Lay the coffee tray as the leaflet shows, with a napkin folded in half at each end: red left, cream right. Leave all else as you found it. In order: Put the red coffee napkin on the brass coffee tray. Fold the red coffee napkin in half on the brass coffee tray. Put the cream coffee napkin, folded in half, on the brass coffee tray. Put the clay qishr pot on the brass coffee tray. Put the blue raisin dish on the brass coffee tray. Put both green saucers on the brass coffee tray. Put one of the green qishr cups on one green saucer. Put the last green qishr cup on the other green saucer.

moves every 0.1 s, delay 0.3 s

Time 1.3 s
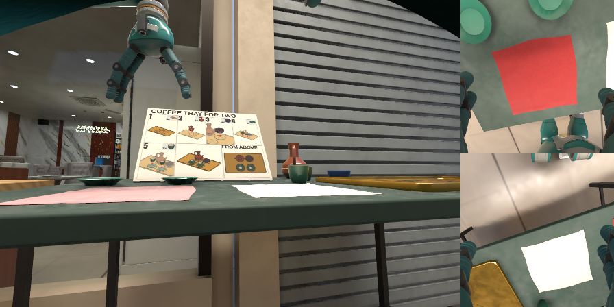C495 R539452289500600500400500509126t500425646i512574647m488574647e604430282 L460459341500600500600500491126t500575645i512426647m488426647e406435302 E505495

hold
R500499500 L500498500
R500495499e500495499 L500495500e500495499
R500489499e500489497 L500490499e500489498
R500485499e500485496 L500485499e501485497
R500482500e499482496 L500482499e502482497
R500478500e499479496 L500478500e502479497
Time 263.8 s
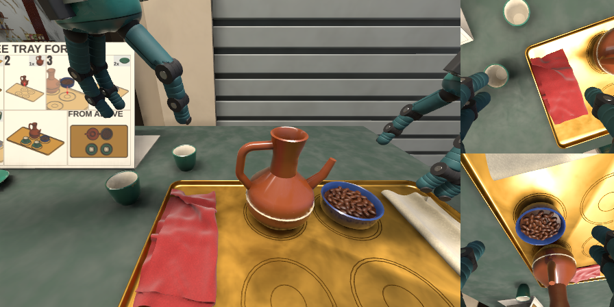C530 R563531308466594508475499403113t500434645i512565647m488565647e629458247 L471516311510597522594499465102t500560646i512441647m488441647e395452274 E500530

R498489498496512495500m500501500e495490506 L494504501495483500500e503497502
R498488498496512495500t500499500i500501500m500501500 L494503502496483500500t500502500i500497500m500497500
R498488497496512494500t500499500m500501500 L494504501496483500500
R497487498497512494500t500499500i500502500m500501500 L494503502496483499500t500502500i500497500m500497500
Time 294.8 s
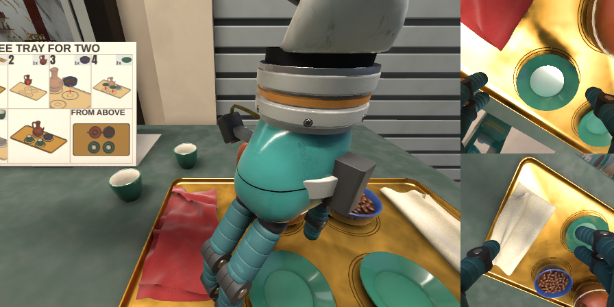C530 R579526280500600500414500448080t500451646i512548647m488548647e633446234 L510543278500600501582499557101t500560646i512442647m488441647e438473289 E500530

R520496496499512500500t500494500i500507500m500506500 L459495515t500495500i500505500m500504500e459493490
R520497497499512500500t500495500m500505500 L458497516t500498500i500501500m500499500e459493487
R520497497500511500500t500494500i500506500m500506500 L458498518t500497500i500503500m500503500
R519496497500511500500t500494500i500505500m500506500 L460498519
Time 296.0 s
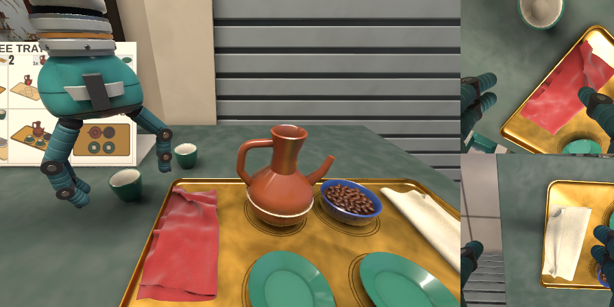C530 R602521276500600500400500492118t500432646i512567647m488567647e636442213 L463537304500600500582500557087t500553646i512450647m488448647e396464276 E500530

R505500498500504500500i500502500m500502500 L487501521t500499500i500501500m500501500
R503500499500502500500 L491500514i500498500
R502500499 L495500507
hold
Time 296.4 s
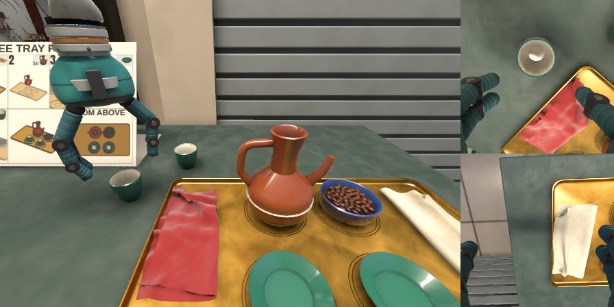C530 R605521275500600500400500500126t500426646i512572647m488572647e636441210 L455537317500600500582500557078t500548646i512454647m488452647e395464275 E500530

hold
hold
L499503501i500501500m500501500
L497507501i500501500m500500499
L496513502t500496500i500503500m500503500
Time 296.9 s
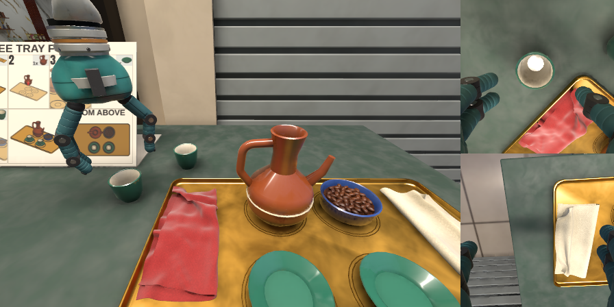C530 R606521274500600500400500501126t500426646i512573647m488573647e636441209 L453537320500600500582500557081t500550646i512451647m488451647e395465275 E500530

L496517503500499500500t500497500i500503500m500503500
L496519502t500497500
L496518502t500493500i500505500m500506500e501506501
L498516502t500498500i500504500m500503500
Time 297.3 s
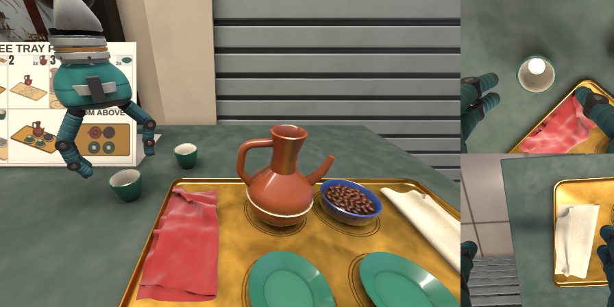C530 R606521274500600500400500501126t500426646i512573647m488573647e636441209 L452540321500600500582500557080t500549646i512452647m488452646e395466275 E500530

L499513501t500498500m500503500
L500509500i500503500m500503500
L500506500t500496500i500505500m500505500
Lt500498500i500502500m500502500
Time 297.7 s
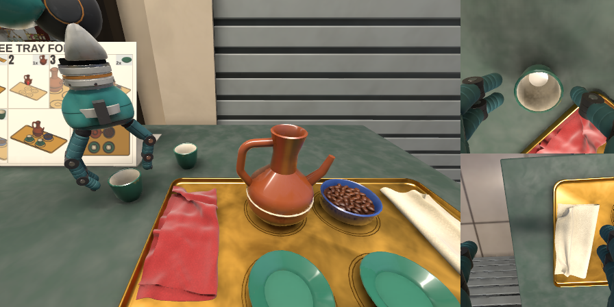C530 R606521274500600500400500501126t500426646i512573647m488573647e636441209 L450548322500600500581500558070t500543646i512456647m488457646e395469276 E500530

Lt500500499i500499500m500499500
Lt500501500
hold
Lt500497500i500503500m500503500
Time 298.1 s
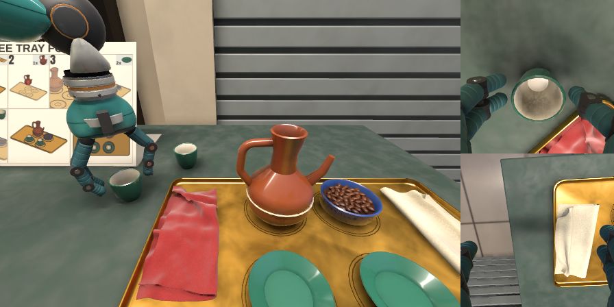C530 R606521274500600500400500501126t500426646i512573647m488573647e636441209 L450551322500600500581500558067t500543645i512459647m488459647e396471276 E500530

Lt500496500
Lt500497500
Lt500496500i500503500m500503500
Lt500491499i500507499m500507499
Lt500499500i500501500m500501500
Lt500495500i500505500m500505500
Lt500501500i500501500m500501500
Lt500496500i500504500m500504500
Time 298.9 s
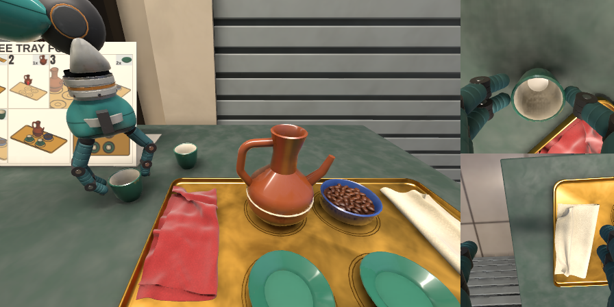C530 R606521274500600500400500501126t500426646i512573647m488573647e636441209 L450551322500600500581500558054t500535645i512465646m488465646e396471276 E500530

Li500501500m500501500
Lt500492498i500505499m500505499
Lt500488497i500508498m500509498
Lt500488497i500509498m500511498
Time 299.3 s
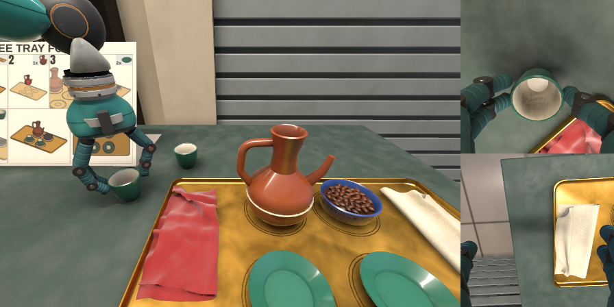C530 R606521274500600500400500501126t500426646i512573647m488573647e636441209 L450551322500600500581500558051t500535645i512467646m488466646e396471276 E500530

Lt500487498i500508499m500513498
Lm500513498
hold
hold
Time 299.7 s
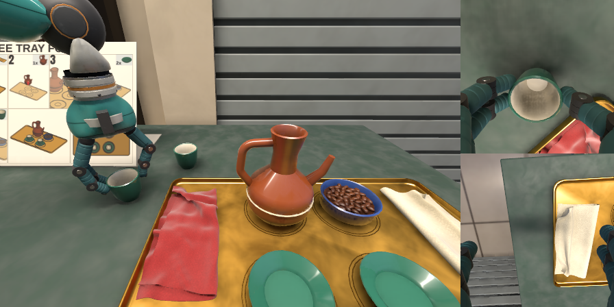C530 R606521274500600500400500501126t500426646i512573647m488573647e636441209 L450551322500600500581500558046t500532645i512470646m488466646e396471276 E500530

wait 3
L500499500
L501497500
L501493499
L502490498
L504487495
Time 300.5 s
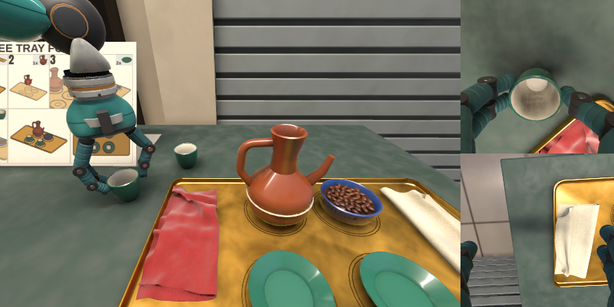C530 R606521274500600500400500501126t500426646i512573647m488573647e636441209 L450551322500600500581500558046t500532645i512471646m488467646e396471276 E500530

L506484491
L509483487
L512484484
L517488480499501500500
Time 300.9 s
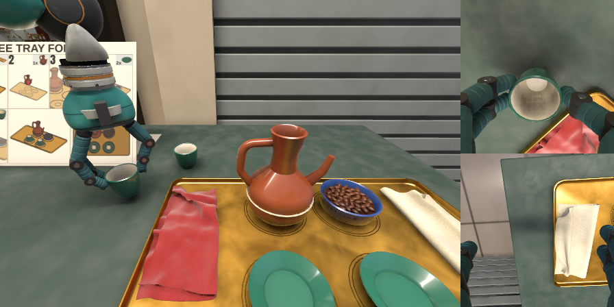C530 R606521274500600500400500501126t500426646i512573647m488573647e636441209 L451547320500600500581500558046t500532645i512471646m488467646e395469275 E500530

L521492476
L524495473
L526497470
L527499469
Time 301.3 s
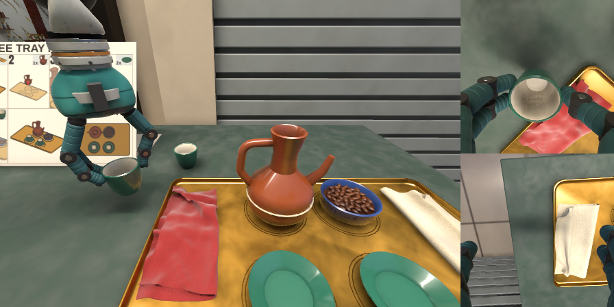C530 R606521274500600500400500501126t500426646i512573647m488573647e636441209 L457540313500600500582500558046t500532645i512471646m488467646e395465275 E500530

L528499469
L529499472e519499511
L531499475
L535499479
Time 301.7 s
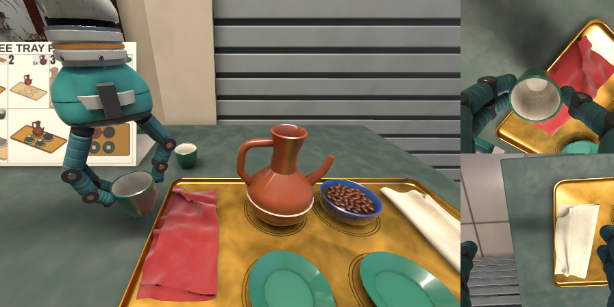C530 R606521274500600500400500501126t500426646i512573647m488573647e636441209 L468539300500600500582500557046t500532645i512471646m488467646e399465278 E500530

L537499482
L539499485
L540500487
L541500487
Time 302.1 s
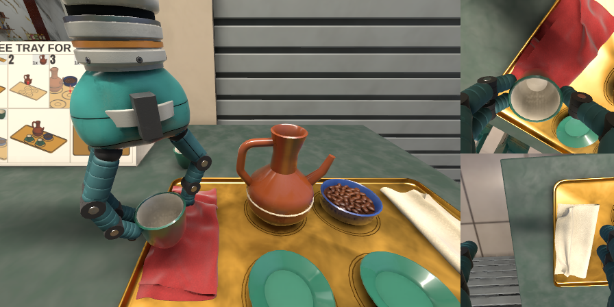C530 R606521274500600500400500501126t500426646i512573647m488573647e636441209 L482538289500600500582500557046t500532645i512471646m488467646e409466283 E500530

L542499488
L541499489
L540500491
L540501493
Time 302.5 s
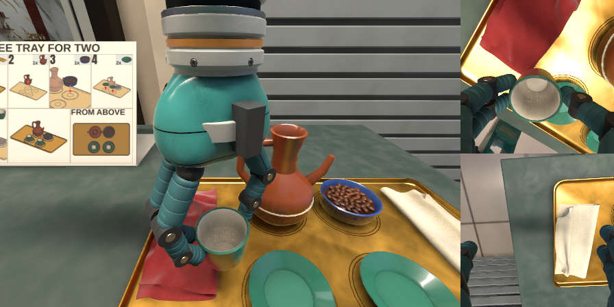C530 R606521274500600500400500501126t500426646i512573647m488573647e636441209 L500538283500600499582501557046t500532645i512471646m488467646e426468288 E500530

L540502494
L540502496
L539502498
L538502499
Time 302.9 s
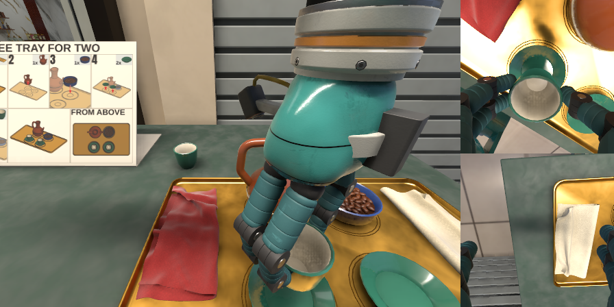C530 R606521274500600500400500501126t500426646i512573647m488573647e636441209 L518538278499600499582501557046t500532645i512471646m488467646e445470289 E500530

L536502499
L532504499
L527507500
L519508501
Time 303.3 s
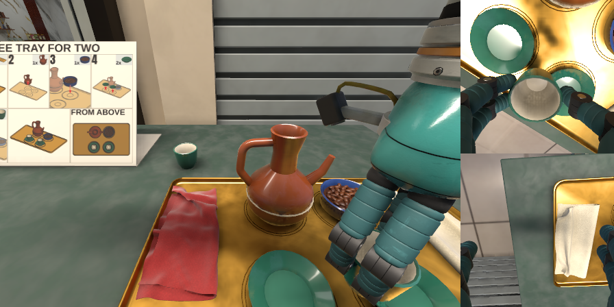C530 R606521274500600500400500501126t500426646i512573647m488573647e636441209 L535539277499600499582501557046t500532645i512471646m488467646e462471286 E500530

L513508501
L507506501
L504504501
hold
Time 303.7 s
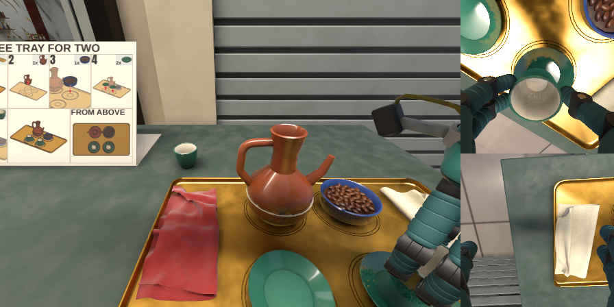C530 R606521274500600500400500501126t500426646i512573647m488573647e636441209 L547542277499600499582501557046t500531645i512471646m488467646e474473282 E500530

hold
hold
L500501500
L499503500
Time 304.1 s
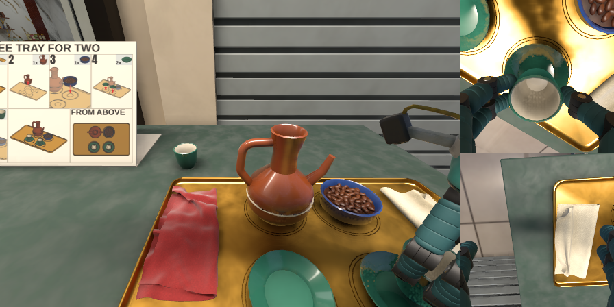C530 R606521274500600500400500501126t500426646i512573647m488573647e636441209 L550544277500600499582501557046t500531645i512471646m488467646e476474281 E500530

L500506500
L500508500
L500508500
L500506500
L500504500
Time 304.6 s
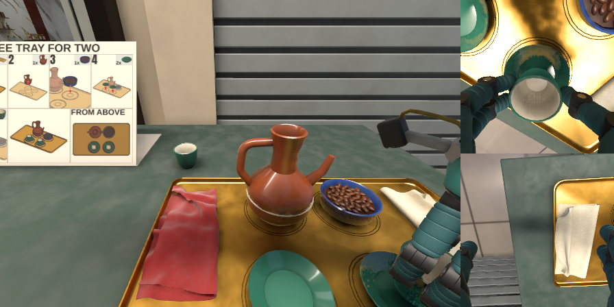C530 R606521274500600500400500501126t500426646i512573647m488573647e636441209 L550545277500600499582500557046t500531645i512471646m488467646e476475281 E500530

L500503501
L500502501
L500501500
hold
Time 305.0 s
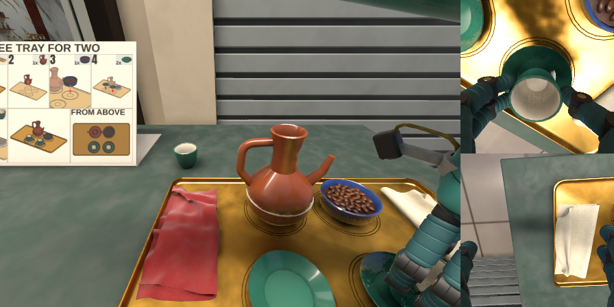C530 R606521274500600500400500501126t500426646i512573647m488573647e636441209 L550548277500600499582500557046t500531645i512471646m488467646e476477280 E500530

hold
L500501500
Lt500489497i500506499m500511498
L500501500t500491498i500504500m500509499
L500502500t500494499i500503500m500506500
Lt500498500i500501500m500502500
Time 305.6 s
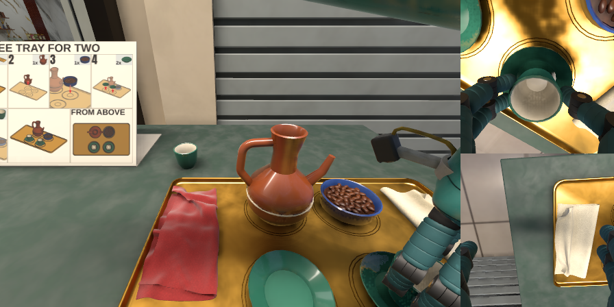C530 R606521274500600500400500501126t500426646i512573647m488573647e636441209 L550549277500600499582500557046t500531645i512471646m488467646e476477280 E500530

Lt500501500i500499500m500499500
Lt500502500i500498500m500498500
Lt500503500i500497500m500497500
Lt500504500i500496500m500496500
Lt500507500i500492500m500494500
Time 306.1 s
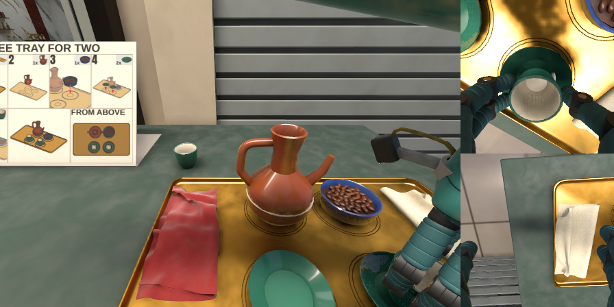C530 R606521274500600500400500501126t500426646i512573647m488573647e636441209 L550549278500600499582500557048t500533646i512470646m488466647e476477280 E500530

Lm500497500
hold
hold
Lt500504500i500495500m500497500
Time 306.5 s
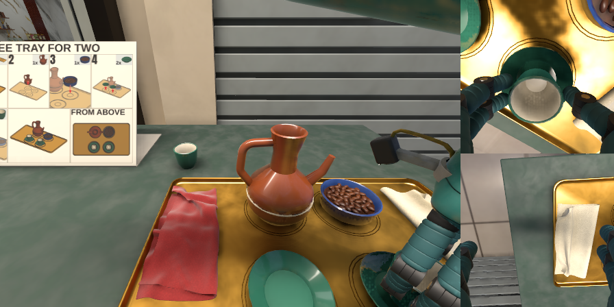C530 R606521274500600500400500501126t500426646i512573647m488573647e636441209 L550550277500600499582500557056t500537646i512466646m488462647e476477280 E500530

Lt500505500i500495500m500496500
Lt500504500m500496500
hold
hold
hold
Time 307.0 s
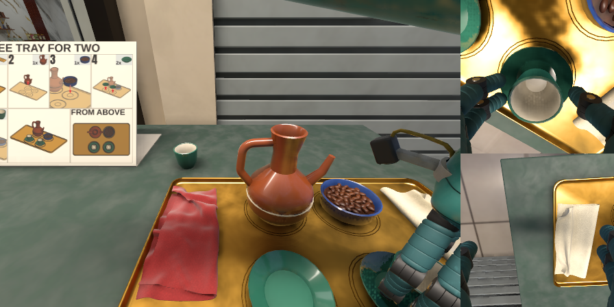C530 R606521274500600500400500501126t500426646i512573647m488573647e636441209 L550550277500600499582500557067t500543646i512459646m488459647e476477280 E500530

L500497500i500499500m500499500
L500493500t500501500i500498500m500498500
L499488500
L498483500t500502500i500498500m500498500
L494480500
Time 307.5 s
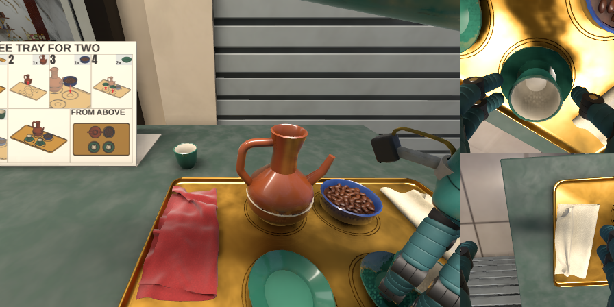C530 R606521274500600500400500501126t500426646i512573647m488573647e636441209 L550549277500600499582500557071t500545646i512456646m488456647e476477280 E500530

L487481500
L478485500
L469489499
L461492500
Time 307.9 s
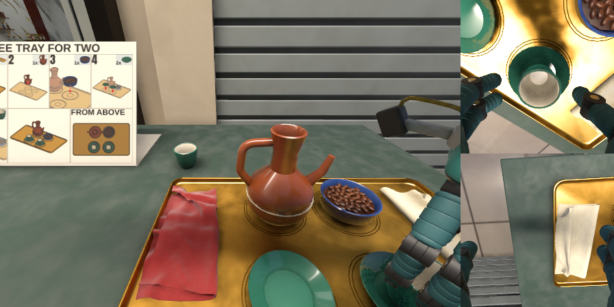C530 R606521274500600500400500501126t500426646i512573647m488573647e636441209 L548541278500600500582500557075t500547646i512455646m488455647e474473282 E500530

L456493502
L454495504
L455498505
L454499508
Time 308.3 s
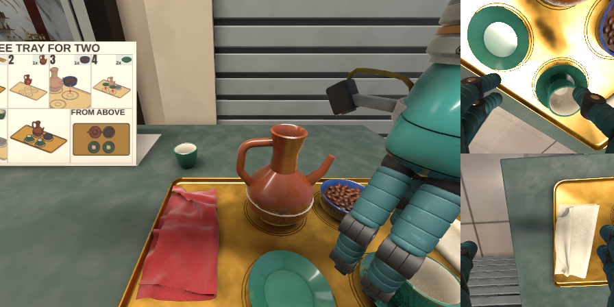C530 R606521274500600500400500501126t500426646i512573647m488573647e636441209 L533536278500600500582500557075t500547646i512455646m488454647e461469287 E500530

L453499511t500501500i500499500m500499500
L452499512
L452498513
L452498513
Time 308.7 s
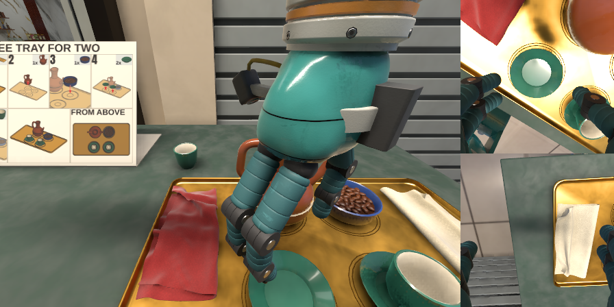C530 R606521274500600500400500501126t500426646i512573647m488573647e636441209 L512535281500600500582500557075t500547646i512455646m488454647e441468289 E500530

L454499514t500501500i500499500m500499500
L460500519500501501500
L467500526500502501500
L474501533500503500500e482494492
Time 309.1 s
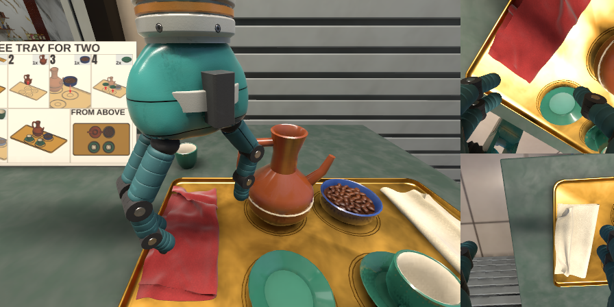C530 R606521274500600500400500501126t500426646i512573647m488573647e636441209 L491534287500600500582500557077t500547646i512454646m488454647e419466287 E500530

L479501539500504500500t500501500i500499500m500499500
L484501542500506500500
L487501543501506500500
L490501542502506501500
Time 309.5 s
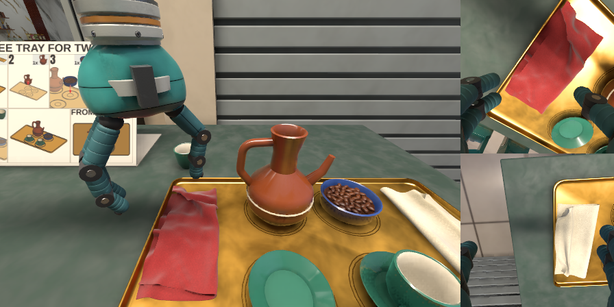C530 R606521274500600500400500501126t500426646i512573647m488573647e636441209 L477535299500600500584500554078t500548646i512453646m488453647e406464282 E500530

L493502540502506501500
L497503539504506501500
L500503537505505501500
L503503535506505501500
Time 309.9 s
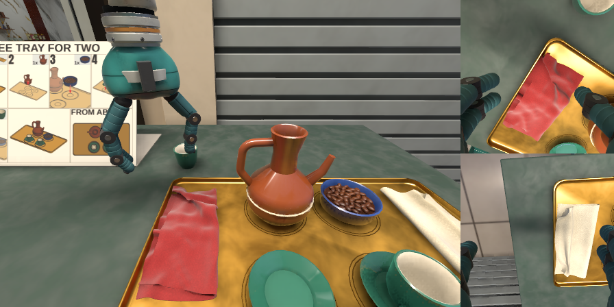C530 R606521274500600500400500501126t500426646i512573647m488573647e636441209 L472535318500600500589500546079t500549646i512453646m488453647e406465282 E500530

L505503533506505501500
L505503530505505501500
L504503525505504501500
L502502518504503501500
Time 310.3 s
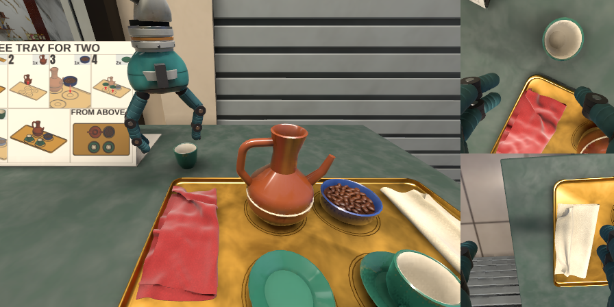C530 R606521274500600500400500501126t500426646i512573647m488573647e636441209 L472536334499600507592498539079t500549646i512453646m488453647e413466285 E500530

L501501511503502501500
L501500505
L501500501
hold
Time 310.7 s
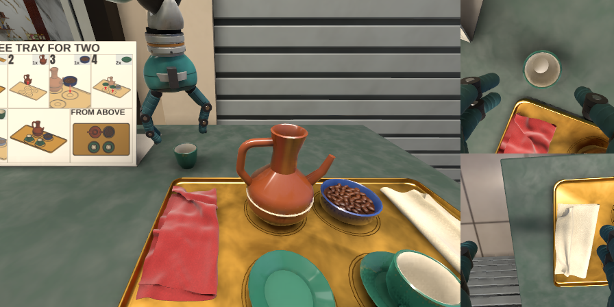C530 R606521274500600500400500501126t500426646i512573647m488573647e636441209 L473538344498599513594498533079t500549646i512453646m488453647e420468287 E500530

hold
L500503501499499499500
L501507503498498499500t500499500i500501500m500501500
L502513506497497499500
L502518507496496499500t500497500i500503500m500503500
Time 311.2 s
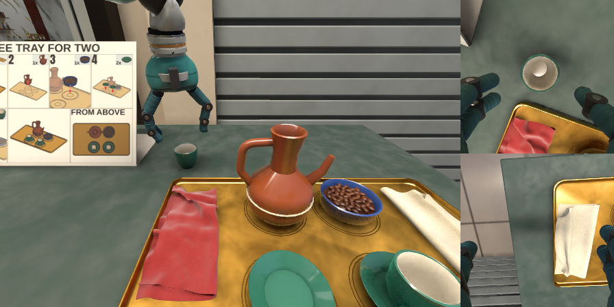C530 R606521274500600500400500501126t500426646i512573647m488573647e636441209 L474538345497599514594498533079t500549646i512453646m488453647e421468287 E500530

L501519506496497499500t500496500i500503500
L501517504498498500500t500498500i500504500m500503500
L501515502499498500500t500499500
L500514500t500495500i500505500m500505500
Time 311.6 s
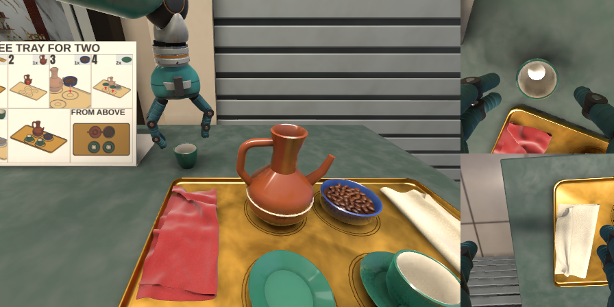C530 R606521274500600500400500501126t500426646i512573647m488573647e636441209 L474543347499600509593498537077t500548646i512454646m488454647e425472288 E500530

L499510500t500501500i500501500m500501500
L499505500t500495500i500505500m500505500
L500502500t500499500i500499500m500500499
Lt500499500m500499500
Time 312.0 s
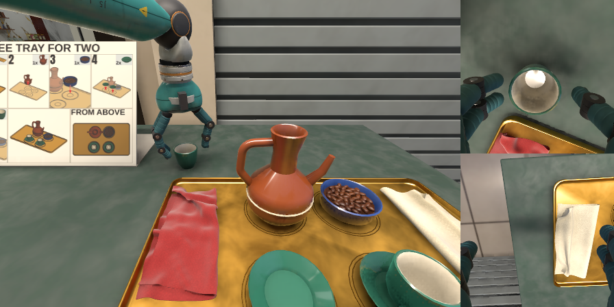C530 R606521274500600500400500501126t500426646i512573647m488573647e636441209 L474550348499600506592499540071t500545646i512458646m488457647e429476288 E500530

Lm500499500
hold
Lt500497500i500504500m500504500
Li500503500m500503500
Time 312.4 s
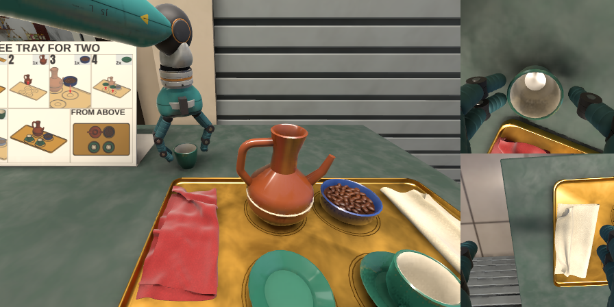C530 R606521274500600500400500501126t500426646i512573647m488573647e636441209 L474551348499600506592499539067t500542646i512459646m488458646e429477288 E500530

Li500503500m500503500
Lt500496499i500503500m500503500
Lt500491499i500507500m500507500
Lt500499500i500501500m500501500
Lt500495500i500504500m500505500
Lt500500501i500500501m500501500
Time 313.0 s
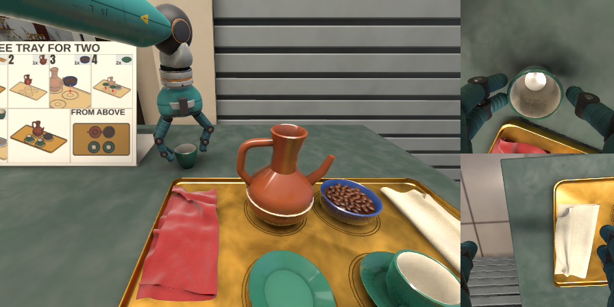C530 R606521274500600500400500501126t500426646i512573647m488573647e636441209 L474551348499600506592499539060t500539645i512462646m488462646e429477288 E500530

Lt500496500i500504500m500504500
Lt500500501i500501500m500501500
Lt500496499i500503499m500503499
Lt500491498i500506499m500507499
Lt500486496i500510498m500510498
Lt500487497i500510498m500510498
Lt500487497i500511498m500511498
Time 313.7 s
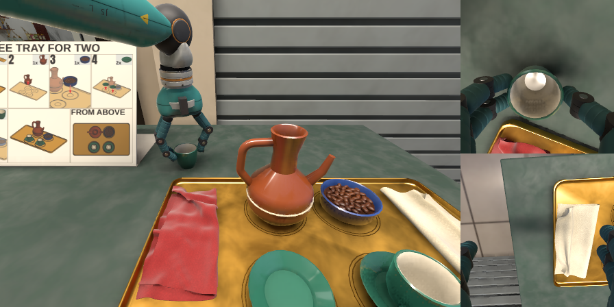C530 R606521274500600500400500501126t500426646i512573647m488573647e636441209 L474551348499600506592499539049t500533646i512467646m488467646e429477288 E500530

hold
hold
hold
hold
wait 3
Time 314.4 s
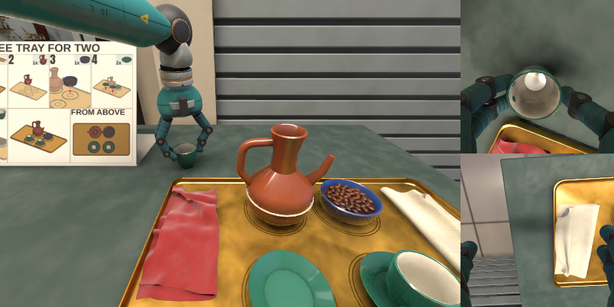C530 R606521274500600500400500501126t500426646i512573647m488573647e636441209 L474551348499600506592499539045t500530645i512469646m488469646e429477288 E500530

L500498500
L499496500
L499493499
L499490497
L499486494
L499484491
L498483485
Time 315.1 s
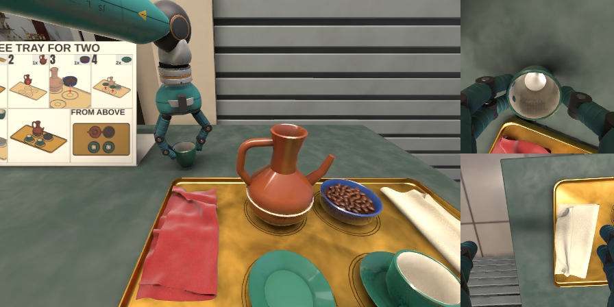C530 R606521274500600500400500501126t500426646i512573647m488573647e636441209 L474550348499600506592499540045t500530645i512469646m488469646e428476288 E500530

L497484479500499500500
L498487473500498500500
L500492467499497500500
L500496463499495500500
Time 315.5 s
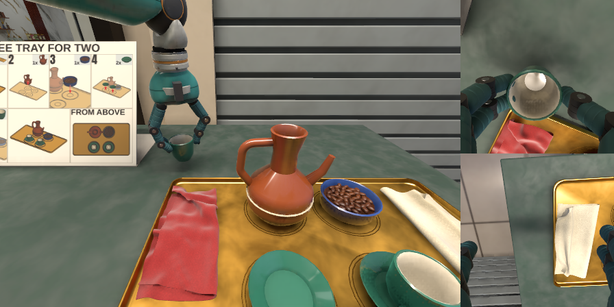C530 R606521274500600500400500501126t500426646i512573647m488573647e636441209 L473543344499600507592499539045t500531645i512469646m488469646e423472287 E500530

L500498459500495500500
L501499457500495500500
L502500456499494500500e486495494
L502500456499494500500e488495494
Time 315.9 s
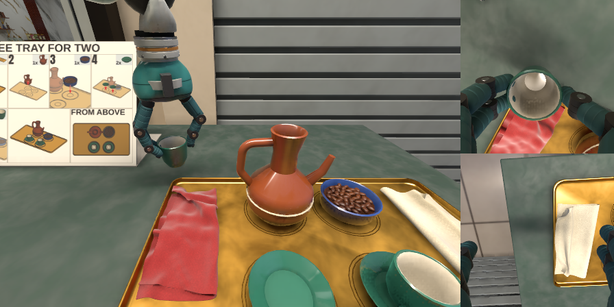C530 R606521274500600500400500501126t500426646i512573647m488573647e636441209 L473539330498600507590499544045t500531645i512469646m488469646e413468285 E500530

L503499457499495500500e491497495
L506499459499495500500e496499498
L510500462499496500500
L518500467499497500500
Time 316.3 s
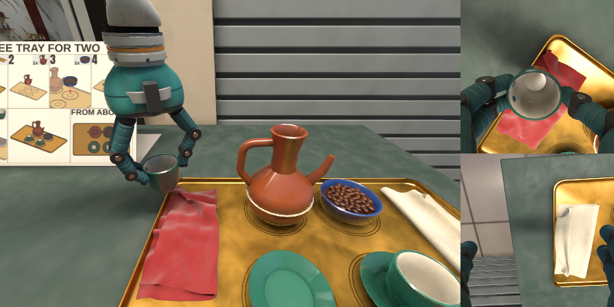C530 R606521274500600500400500501126t500426646i512573647m488573647e636441209 L474539310498600507586498551045t500531645i512469646m488469646e406466282 E500530

L526499472499498500500
L532499477
L534500479
L535501481
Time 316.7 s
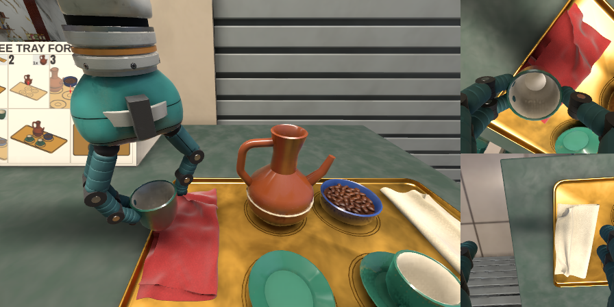C530 R606521274500600500400500501126t500426646i512573647m488573647e636441209 L478539293497600507582498557045t500531645i512469646m488469646e407467282 E500530

L534501482
L533502485
L532502489
L530503493
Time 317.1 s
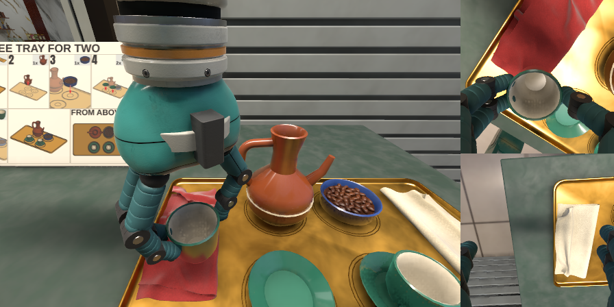C530 R606521274500600500400500501126t500426646i512573647m488573647e636441209 L493539284497600506582499557045t500531645i512469646m488469646e421469287 E500530

L527504495
L523506497
L520507498
L515508498
